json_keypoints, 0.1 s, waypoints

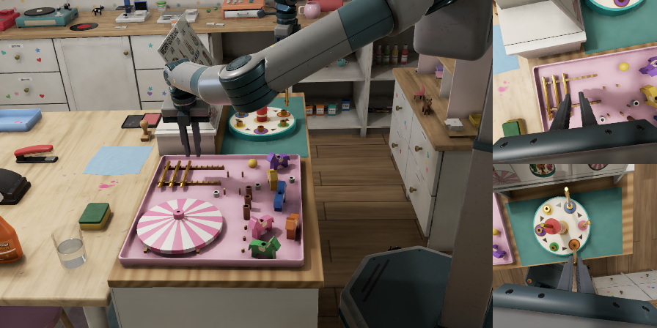R 601 -96 955, 0 0 -100, 24 -97 0, 9. L 650 382 856, 7 -14 -99, -88 -47 0, 20. Base. Camera -224 1376 1570, 49 -71 -50, -84 -54 -5
{"right": {"points": [601.0, -96.3, 1075.1, 597.7, -82.5, 955.1, 604.7, -110.3, 955.1]}, "left": {"points": [641.1, 399.6, 974.9, 632.4, 373.2, 856.5, 667.4, 391.8, 856.4]}, "base": [0.0, 0.0, 0.000]}

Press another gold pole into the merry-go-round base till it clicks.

{"right": {"points": [600.8, -95.7, 1075.4, 598.8, -86.6, 955.4, 603.5, -106.1, 955.5]}, "left": {"points": [664.9, 403.3, 966.4, 649.4, 390.4, 846.4, 684.1, 409.5, 846.4]}, "base": [0.5, -0.4, 0.000]}
